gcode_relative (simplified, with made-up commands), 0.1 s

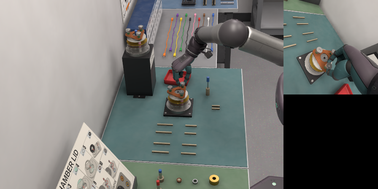R 557 -86 125, 0 0 -100, 83 56 0, 6, tips 11 31 124, 19 60 125, 7 45 69, -10 42 62, -21 41 55. Base. Camera 308 1378 1180, 23 -77 -60, -97 -23 -8

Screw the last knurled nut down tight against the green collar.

G91 G1 X0.0 Y0.0 Z0.0 A0.0 B0.0 C0.0 S0.0
